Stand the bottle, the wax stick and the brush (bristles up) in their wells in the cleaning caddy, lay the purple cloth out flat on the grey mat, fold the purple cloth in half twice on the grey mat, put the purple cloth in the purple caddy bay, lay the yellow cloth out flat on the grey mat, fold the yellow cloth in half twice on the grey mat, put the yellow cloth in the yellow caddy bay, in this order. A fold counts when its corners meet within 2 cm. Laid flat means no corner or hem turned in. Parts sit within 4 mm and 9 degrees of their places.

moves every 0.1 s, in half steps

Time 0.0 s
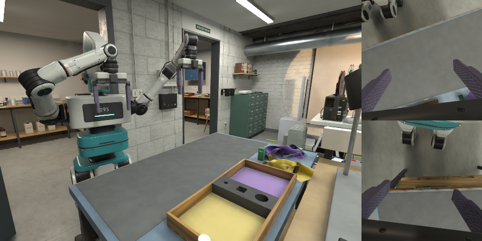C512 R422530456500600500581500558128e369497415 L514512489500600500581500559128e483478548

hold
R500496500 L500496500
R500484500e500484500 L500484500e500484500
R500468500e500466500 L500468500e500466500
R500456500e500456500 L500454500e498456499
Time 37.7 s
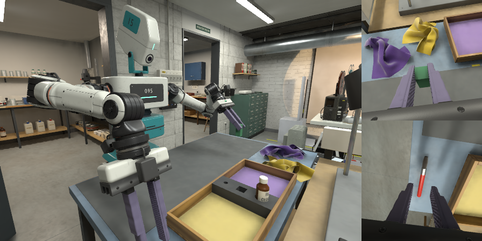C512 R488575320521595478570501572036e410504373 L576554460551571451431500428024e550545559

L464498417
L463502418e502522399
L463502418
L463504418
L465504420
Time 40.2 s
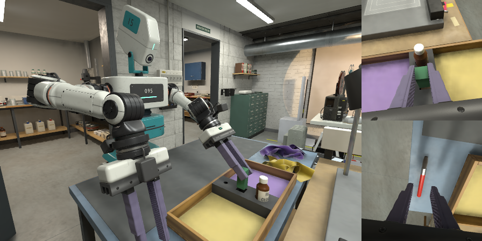C512 R488575320521595478570501572036e410504373 L551567370551571451431500428024e525537476

L500500500
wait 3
L500502500
L500506500
L500508500
L501508498
L501510498
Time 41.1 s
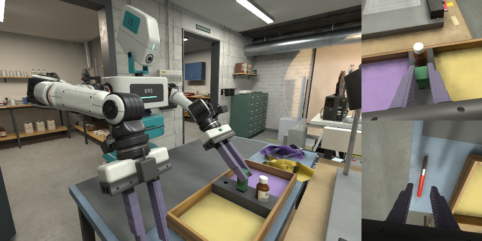C512 R488575320521595478570501572036e410504373 L551568370551571451431500428024e525538476

L500510500
L500512500
L500516500
L500500500
hold
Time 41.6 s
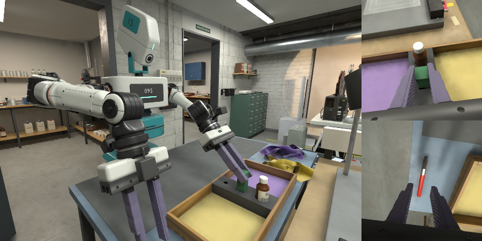C512 R488575320521595478570501572036e410504373 L551569370551570451431500428024e525538476

hold
hold
hold
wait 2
L499500502
hold
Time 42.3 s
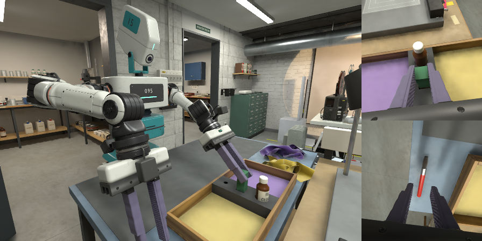C512 R488575320521595478570501572036e410504373 L551569370551571451431500428024e525538476

L499500502
L499502502
L500506500
L502508501
L500510500
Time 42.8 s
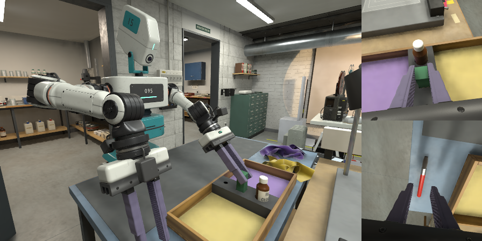C512 R488575320521595478570501572036e410504373 L551571370551571451431500428024e525539477

L500510500
L500510500
L500510500
L500510500
L499512502
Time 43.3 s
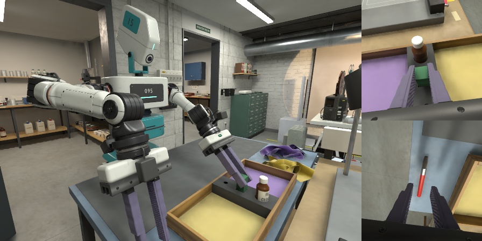C512 R488575320521595478570501572036e410504373 L550574370551571451431500428024e525540477

L499512502
L502512501
L502510501
L500510500
L498508499
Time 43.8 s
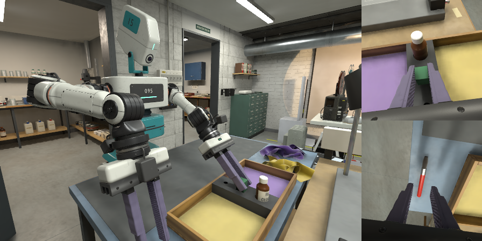C512 R488575320521595478570501572036e410504373 L550577371551571451431500428024e525542478

L498510499
L500510500
L500510500
L500512500
L500500500
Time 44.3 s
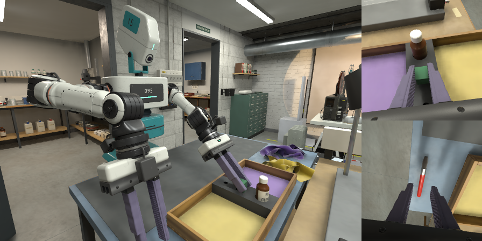C512 R488575320521595478570501572036e410504373 L550577370551570451431500428024e524542478

hold
hold
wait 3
L500502500500500500519
hold
hold
